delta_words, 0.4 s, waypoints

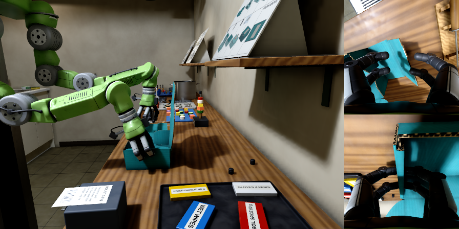R -91 313 755, 39 92 2, -3 -1 100, 5, tips 19 -11 129, 18 10 130, -18 9 130, -18 -11 130. L -129 280 1092, -8 100 -1, 37 4 93, 48, tips 18 32 131, 18 -32 131, -18 -32 131, -18 25 129. Base. Camera 361, -1 21 98, 100 3 0

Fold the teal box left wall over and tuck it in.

R left 1 down 7 tipaway 0 close 5t500512493i500479485m500479485r500523483 L right 23 down 27 away 24 tipnear 25 ccw 23i500500500m500500500r500506502 B500500500
